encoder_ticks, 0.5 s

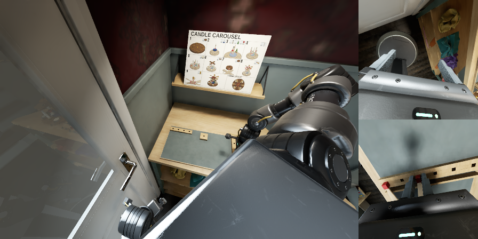R joints -53 93 -9 113 -30 -18 -114, 201 -553 41, 0 0 -100, 62 -78 0, 18. L joints -5 5 -55 122 0 -100 60, 253 -19 60, 13 -22 -97, 7 -97 23, 110. Torso joints 902. Base. Head -38 47. Camera 113 -50 748, 54 -42 -73, -62 -79 0
1447,3111,1948,3337,1705,1842,748,18,1995,2105,1419,3434,2052,909,2731,110,902,0,0,2048,1615,2578

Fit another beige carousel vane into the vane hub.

1467,3162,1883,3353,1758,1850,774,0,1994,2105,1421,3434,2053,909,2729,110,902,0,0,2048,1615,2579
